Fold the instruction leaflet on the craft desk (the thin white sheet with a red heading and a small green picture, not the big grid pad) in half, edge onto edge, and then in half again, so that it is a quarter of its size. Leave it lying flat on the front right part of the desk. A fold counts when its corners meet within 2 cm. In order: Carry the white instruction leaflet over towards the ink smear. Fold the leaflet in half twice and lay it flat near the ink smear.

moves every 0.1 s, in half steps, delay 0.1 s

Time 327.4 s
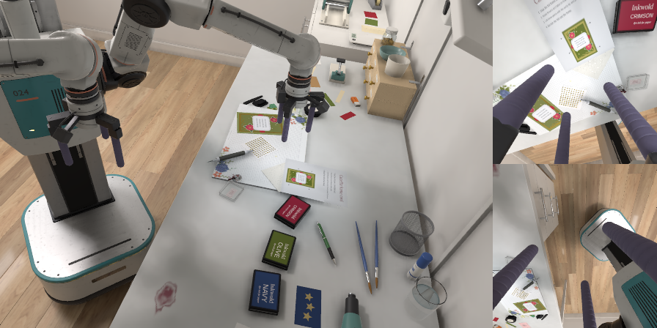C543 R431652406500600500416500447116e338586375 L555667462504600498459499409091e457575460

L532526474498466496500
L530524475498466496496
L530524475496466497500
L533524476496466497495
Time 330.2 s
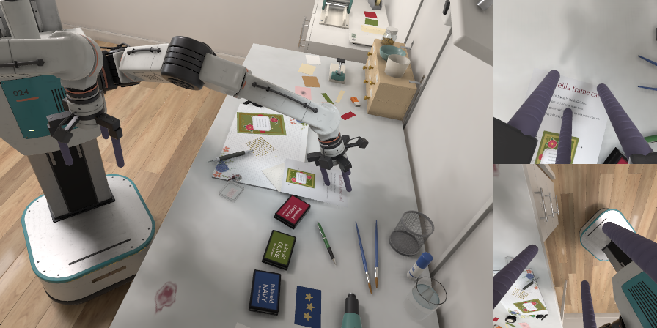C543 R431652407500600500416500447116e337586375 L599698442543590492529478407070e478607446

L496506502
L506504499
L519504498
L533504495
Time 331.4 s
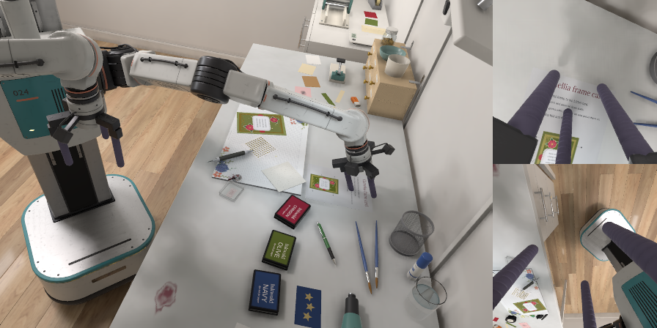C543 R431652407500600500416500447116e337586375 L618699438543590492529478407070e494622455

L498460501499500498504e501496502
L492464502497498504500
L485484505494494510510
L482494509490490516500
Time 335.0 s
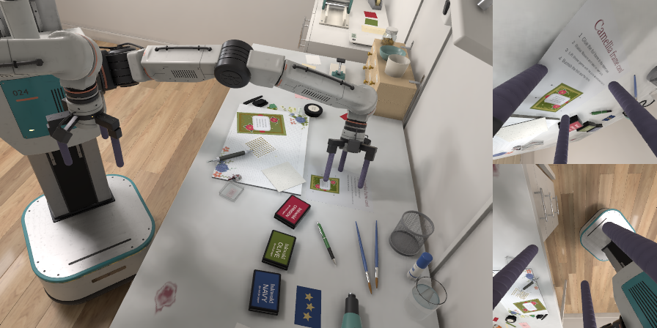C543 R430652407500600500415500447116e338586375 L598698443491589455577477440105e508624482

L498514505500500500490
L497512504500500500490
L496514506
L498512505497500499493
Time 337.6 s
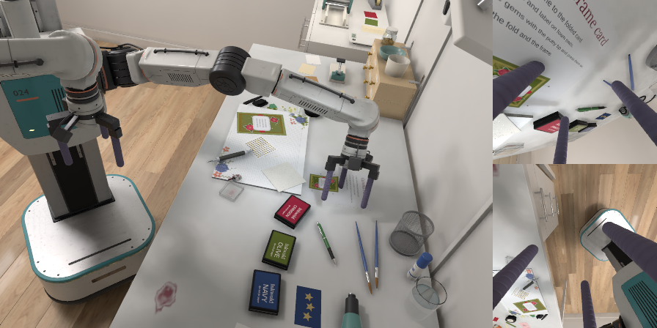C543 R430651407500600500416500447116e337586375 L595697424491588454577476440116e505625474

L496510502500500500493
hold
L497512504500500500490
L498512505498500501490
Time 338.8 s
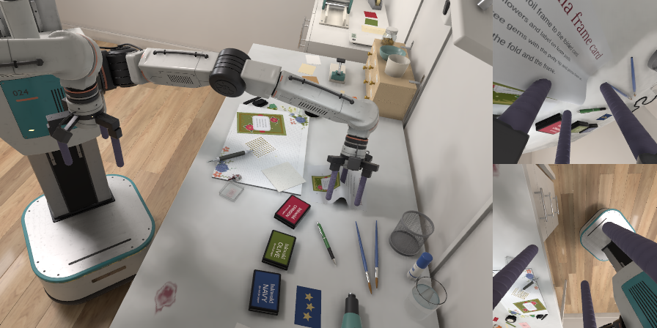C543 R430652407500600500416500447116e338586375 L595698425491588454576477440080e505626474

L498508505500500500506
L497496504
L497480504502500499526
L495460503504504498500
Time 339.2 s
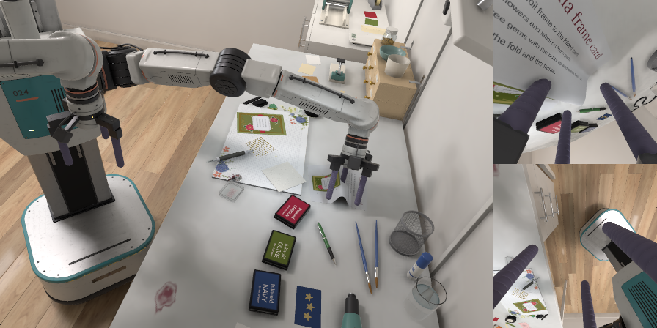C543 R431652406500600500416500447116e338586375 L595698425491588454577477440086e506626474

L493452503506508495510
L493468512512514492500
L491492524516520492500
L493504528520522491500
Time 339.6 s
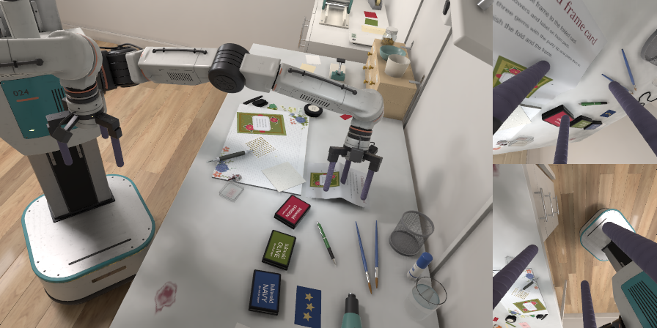C543 R430651407500600500415500447116e337586375 L595691427491592461570478432107e505623474

L496504529520522491503
L493502528520522491500
L492502530520522491500
L493502528520522491500
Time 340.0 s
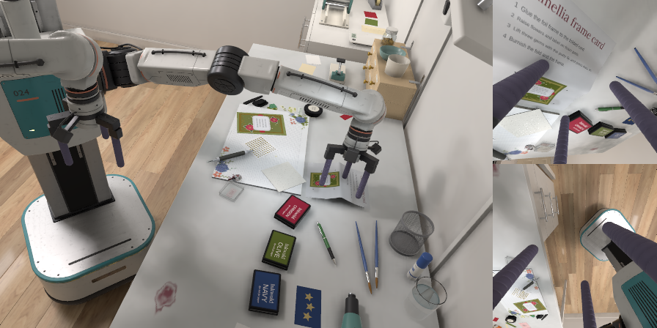C543 R431652407500600500416500447116e337586375 L594692433492597477556485419110e504623472

L496502529520522491503
L496502529520522491500
L495502527518522491500
L495500522516518492500
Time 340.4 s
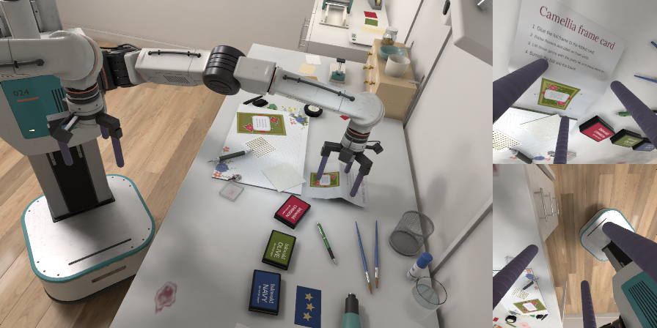C543 R431652406500600500416500447116e337586375 L594693439496600492541494409113e501621467

L495498518513514494500
L497498512506508495500
hold
L496498502502500499500
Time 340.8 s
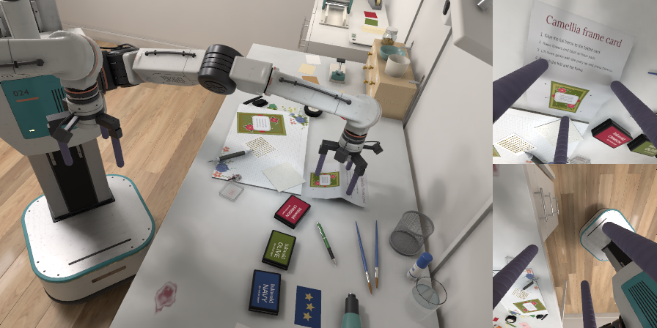C543 R431652406500600500416500447116e337586375 L594694442500600499532499405113e498619463

hold
hold
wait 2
L495494503
L492494502
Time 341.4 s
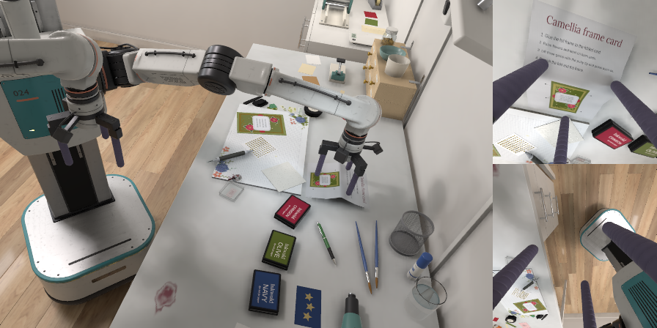C543 R431652407500600500416500447116e337586375 L594694442500600500532500405113e498619463

hold
hold
L496496502
hold
L495502503
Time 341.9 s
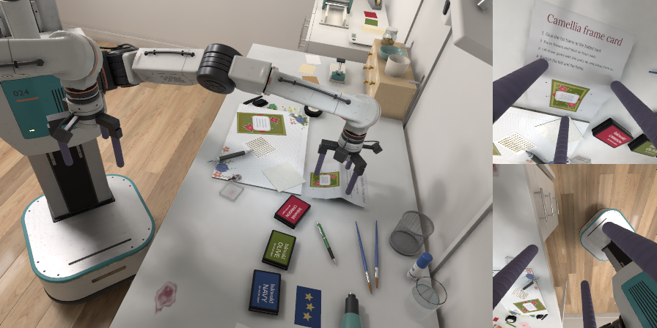C543 R431652406500600500415500447116e337586375 L594693442500600500532500405113e498618463

L493514508500498500500e500514491
L492524511500496500503
L492526511
L494520510
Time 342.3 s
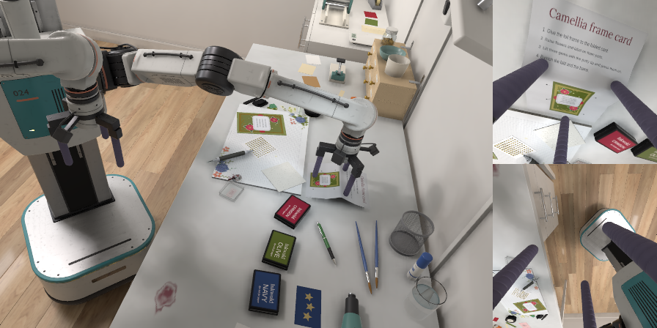C543 R431652406500600500416500447116e337586375 L593698444500600500534500406116e497618461

L496518506
L496516502
L496514502
L496512502
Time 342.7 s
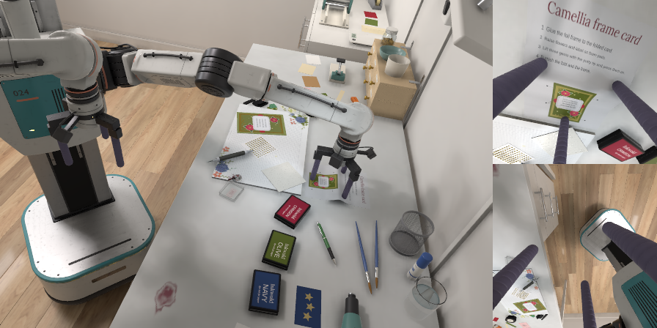C543 R431652407500600500416500447116e337586375 L593701445500600500534500406116e497619460

L496514502
L496514502500500500490
L498514501
L500514500500498500490
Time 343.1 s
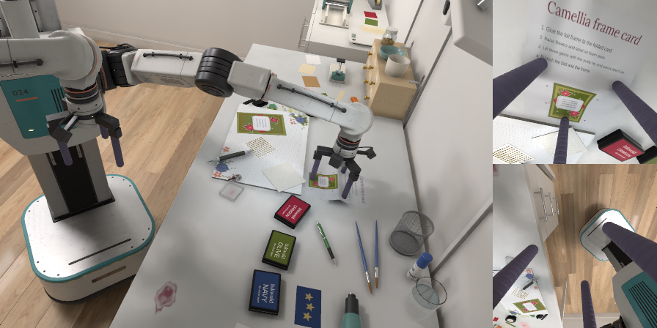C543 R430652407500600500416500447116e338586375 L593701445500600500534500406116e497620461

L501514502500498500490
L501514502500500500490
L503514501500500500490
L503514501500500500490
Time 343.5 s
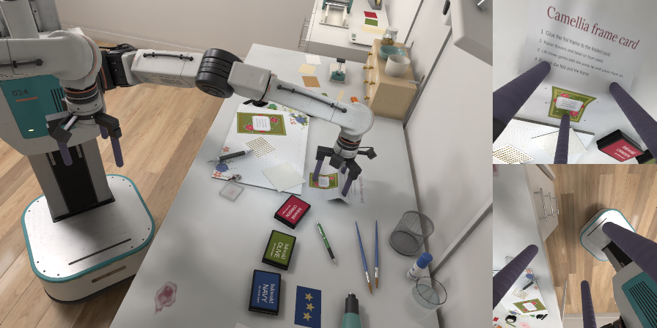C543 R430652406500600500415500447116e338586375 L593701444500600500534500406098e498621461

L501514502500500500490
L501514502500500500490
L503514501500498500490
L503514501500498500490
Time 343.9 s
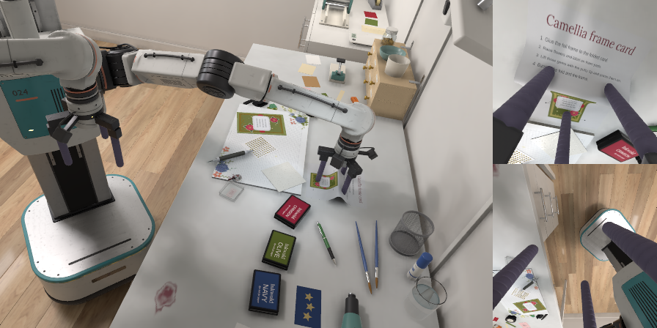C543 R430652407500600500416500447116e338586375 L594701444500600500534500406083e498621462

L503514501500500500490
L503512501500500500490
L501510502500500500490
L501506502500500500490
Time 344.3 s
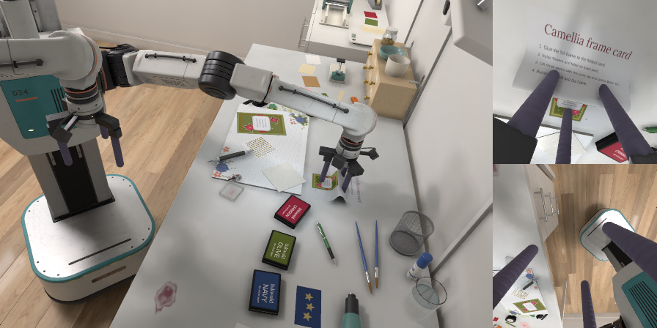C543 R430652407500600500416500447116e338586375 L595701444500600500534500406066e499623463

L501502502500498500490
L501498502499498498490
L501492502499500498490
L500488500500500500490
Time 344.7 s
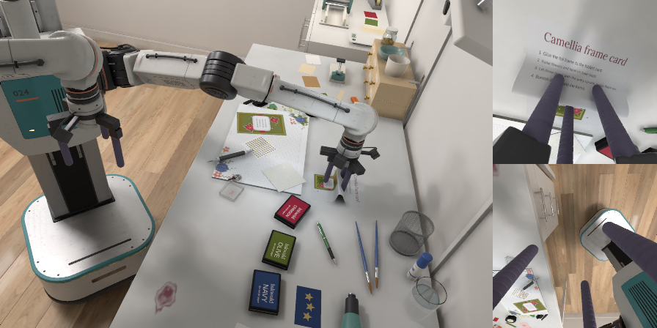C543 R431652407500600500416500447116e338586375 L595701444500600500534500406048e499623463

L500486500500500500490
L500484500500500500490
L498482501500500500490
L498482501500500500490
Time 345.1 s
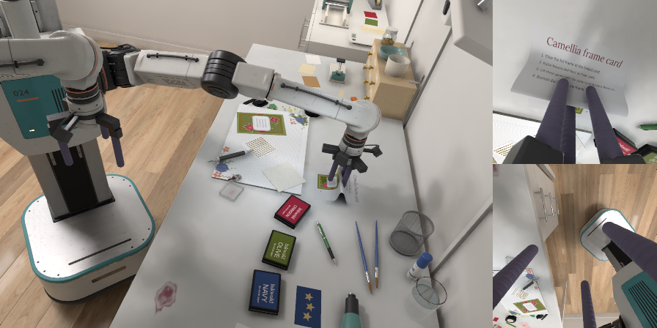C543 R431652407500600500416500447116e337586375 L596698444500600500534500406030e500623464

L496480502500500500490
L491474500500500500490
L482462495500500500490
L471452490500500500492
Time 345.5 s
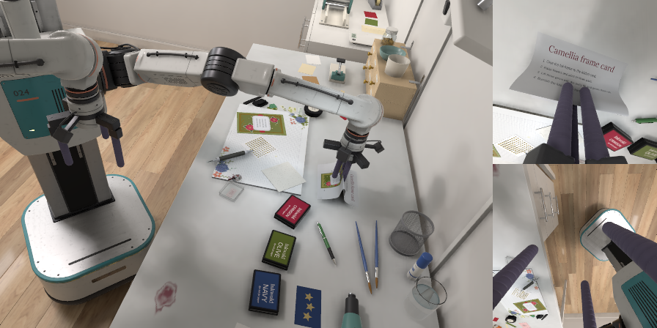C543 R431652407500600500416500447116e337586375 L596693444500600500534500406011e500621465

L458436482500500500495e464452475
L450424479500500500495e458446471
L447414476500500500495e454444478
L441416475498502501500
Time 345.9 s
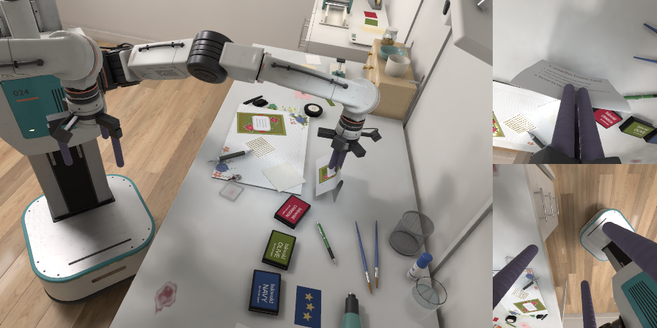C543 R431652406500600500415500447116e337586375 L587679440500600500534500406009e492609460

L429428467489504501500
R500496500501502497495 L419446459481508502500
R507490497503508496500 L412466455476510500500e431436490
R515482490506514493488 L412484455471512500500e434444496
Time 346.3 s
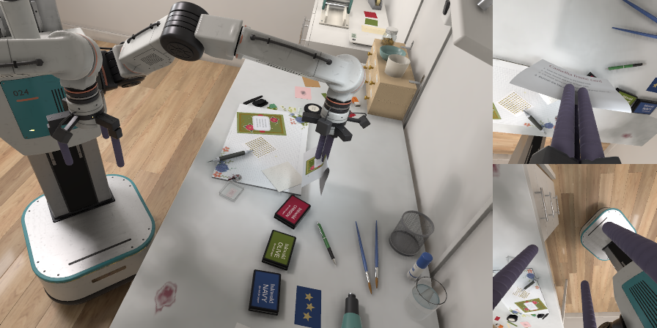C543 R431651406501600501415501448113e337586375 L571665432500599489530490405009e477592457

R523476487508520489500 L412490453468514502500e439448507
R529470486510526489492 L411490452466514503500e445450515
R533466485512528488500 L411488452466512503500e449454519
R533466482511528486492 L409488452466512503500e454458524
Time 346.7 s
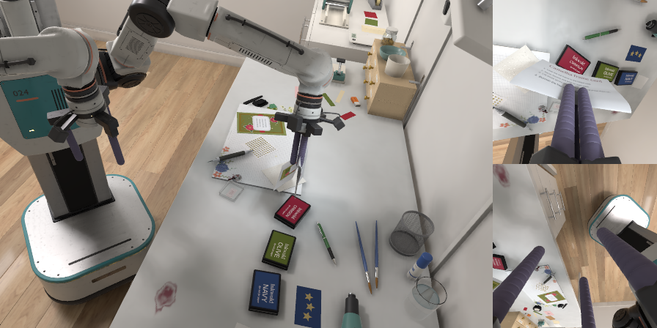C543 R437646403508599507408510463096e337587374 L552664421498594466521467408009e461579458

R535466481511528486500 L408488451468514502500e456462529
R533466482512528488492 L409486452468514502500e463466533
R533466482512528488500 L410486454466514503500e468468535
R533466482511530486493 L410486454465514501500e475472536
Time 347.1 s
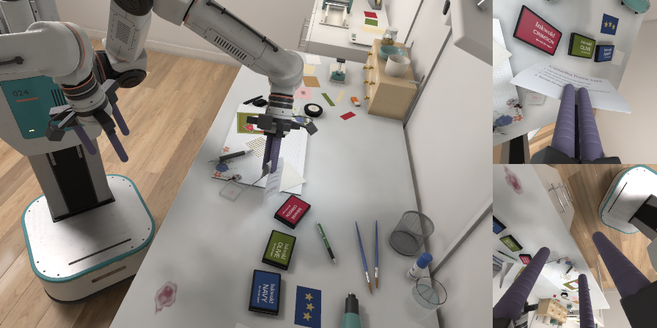C543 R445638399519597513403521485080e337589372 L532661411492583444513445417009e450570464

R533466482511530486500 L409486452465514501500e480476538
R533466482511528486492 L407486453468514502500e487480537
R535464481511528486500 L408484455468514502500e493482537
R535464481511528486492 L409484457465514501500e501486535
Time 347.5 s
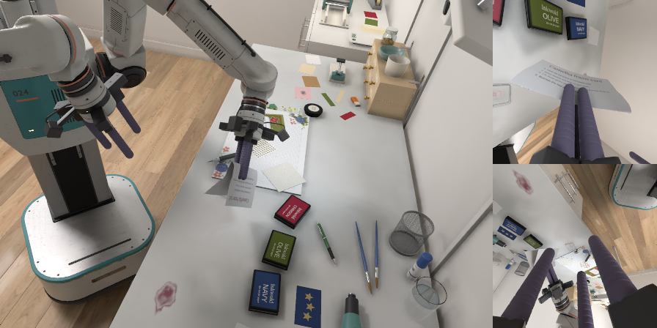C543 R453631395532593515405531509065e337591371 L512659400485566427506426432009e443563472

R535464481511528486500 L411484456465514501500e509490533
R535468481511528486494 L411484456467514500500e514494529
R540486486510526489500 L414484459468512502500e520498524
R541504489508522489500 L421486464470512503500e524502518
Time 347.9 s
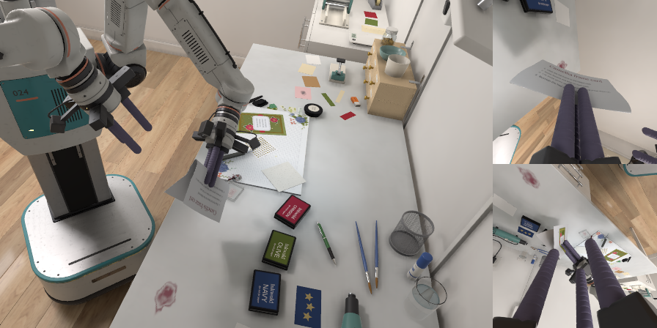C543 R462624390544588515413538532050e338591371 L493656391477546414500412453009e443560480

R535522499506512493500 L438488472476510500500e525504510
R524530504 L453490480482508500500e521504503
R511522504 L473494490
hold
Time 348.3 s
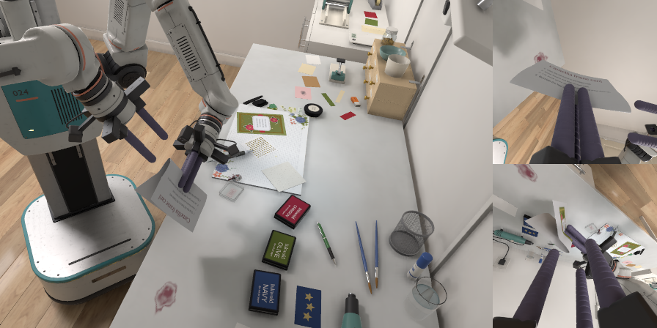C543 R469629390548586514417540540050e342594370 L481654385471532410499405467009e446560483

hold
R496496502 L498498501498500501500
hold
hold
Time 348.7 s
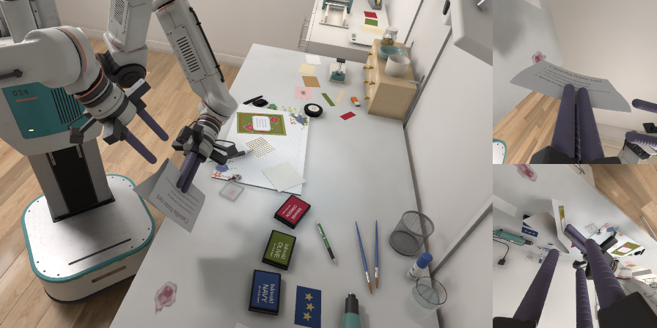C543 R469629390549586514417540540050e342595369 L480654385471531409499405468009e447560483

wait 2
R496496502
R495496503
L498498501
hold
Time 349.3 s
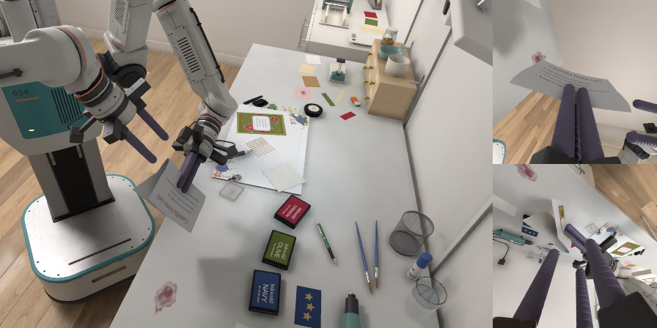C543 R469629390549586514417540540050e342595369 L480654385471531409499405468008e447561483

hold
R510516502
R521534503500500500497 L498498501
R529546504500500500497
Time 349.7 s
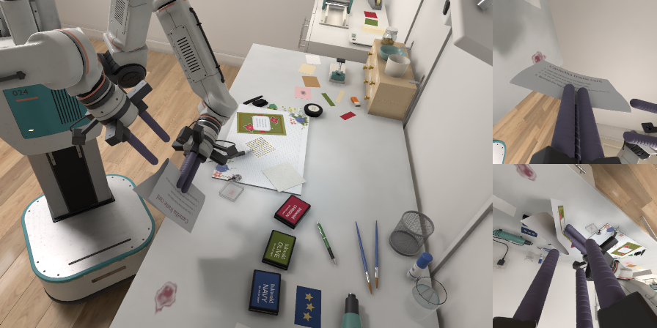C543 R470632390549586514417540540050e343595369 L480654385471531409499405468008e448561483

R527550505
R523544507
R517536503499502498496
R506520495
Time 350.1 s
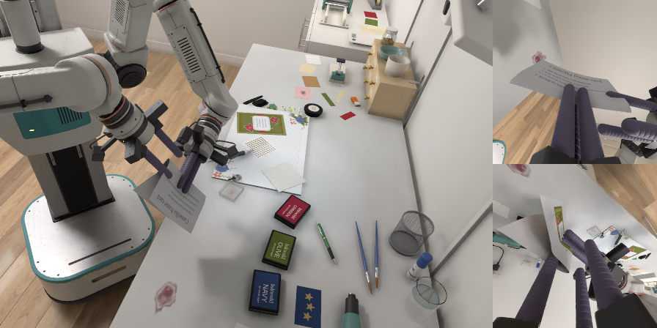C543 R476642391548586514417540540044e348599368 L481654385471531409499405468008e448561483

R496510486500500500493
R493504481
R494502483500500500489
R497500488
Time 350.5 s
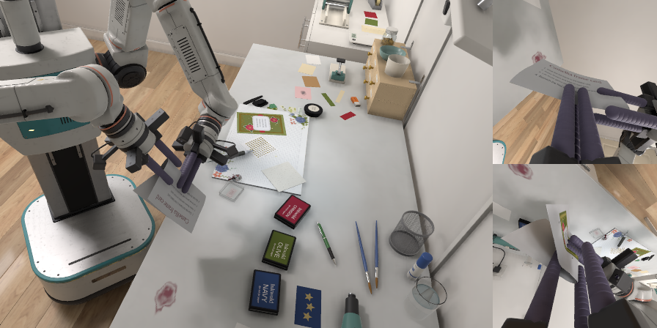C543 R477645388548586514418540540031e349601367 L481654385471531409499405468008e448561483

R497498493499500498489
R497498495
R498498496
R499498498
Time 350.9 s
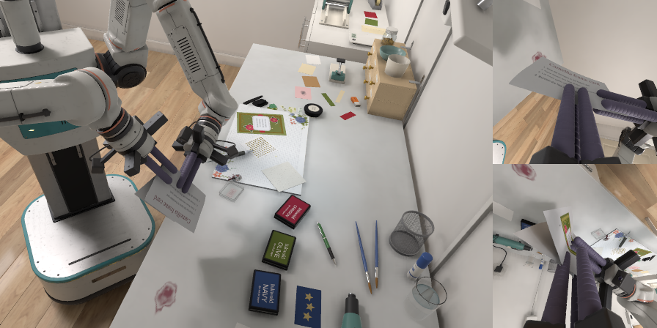C543 R476645386549586514418541540014e348602367 L481654385471531409499405468008e448561483

hold
hold
R498498501500500500493
R498498501500500500493
R496498502500500500493
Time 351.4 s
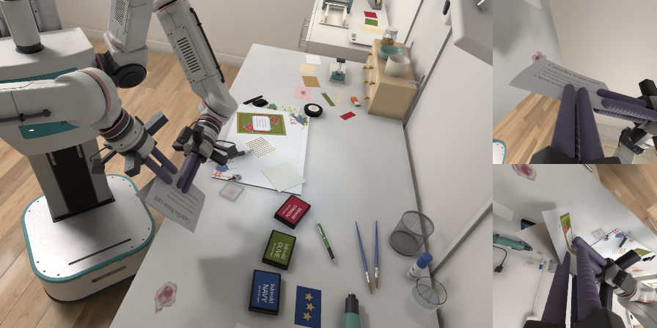C543 R477645386549586514418540540014e348602367 L481654385471531409499405468008e447561483

hold
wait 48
L498498501500500500522
L498502501500500500540
L504508503500500500540
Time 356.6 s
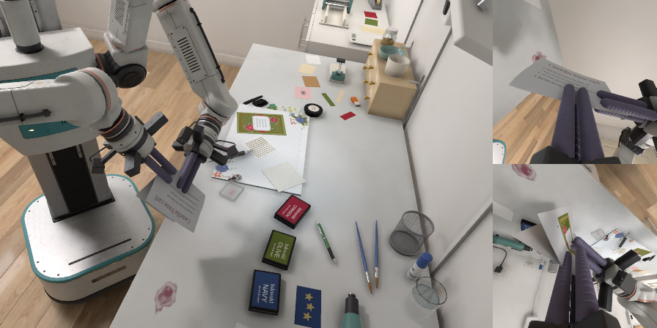C543 R477645386549586514418540540009e348602367 L481654385471531409499405468008e447561483

R497496499 L508516503500500500540
L507518501500500500540
R498498501 L505518497500500500540
L498514487499500498540
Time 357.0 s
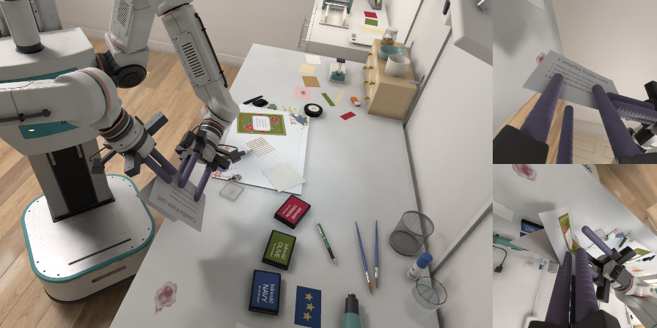C543 R477645386549586514418540540009e348602367 L482658385471531409499405468067e451562482

L492510479
L491508476e501510473
L489506477502500499480
L490506478
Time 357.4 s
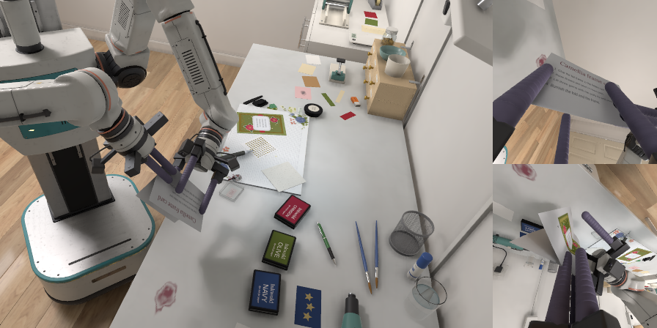C543 R477645386549586514418540540009e348602367 L481661380471531409499405468096e452564478

L491504482500500500460
L494502487500500500460
L495502489500500500462
L495500494
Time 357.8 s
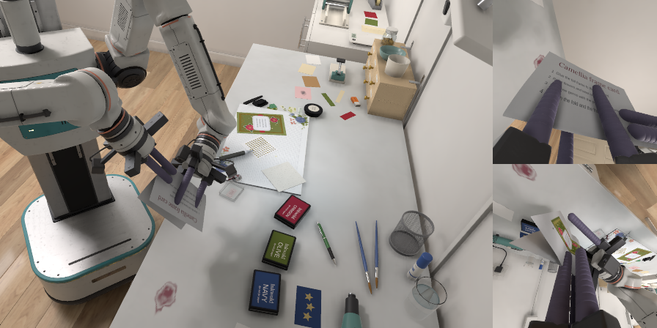C543 R477645386549586514418540540009e348602367 L480662376471531410499405468047e452565475

L496500495
hold
L497498499500500500490
L497496499500500500490
